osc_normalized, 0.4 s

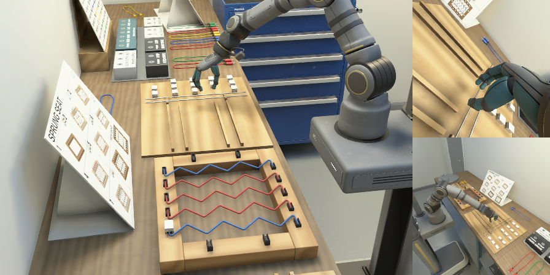R 457 -319 78, 0 -1 -100, 100 0 0, 30, tips 13 18 104, 20 61 106, 6 61 106. Base. Camera 636 1123 743, -10 -85 -51, -99 13 -2

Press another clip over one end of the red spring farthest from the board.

[-0.141, -0.527, -0.077, 0.008, 0.001, 0.003, 0.24, 0.000, 0.000, 0.000, 0.000, 0.000, 0.000, 0.000, 0.000, 0.000, 0.000, 0.000, 0.000]
